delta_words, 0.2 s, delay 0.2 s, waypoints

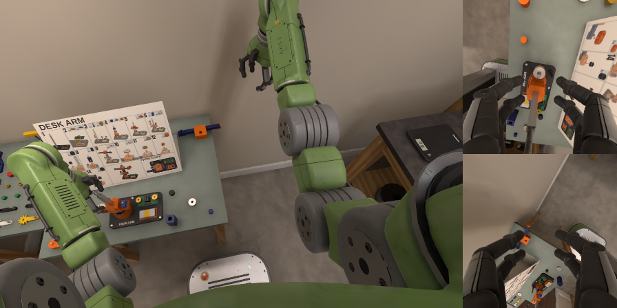R 80 520 580, -11 99 12, 67 16 -72, 49, tips 19 -33 146, 18 32 147, -18 33 147, -18 -34 147. L -437 700 225, 0 100 -2, -33 2 94, 51, tips 18 34 147, 18 -34 147, -18 -34 147, -18 33 147. Base. Camera 856, 0 87 49, 100 0 0

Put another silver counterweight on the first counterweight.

R left 1 tipaway 0 open 1t500500500i500501500m500500499r500499500 L right 72 up 20 away 23 tipaway 1 open 1t500500500i500499500m500500500r500500500 B500500500
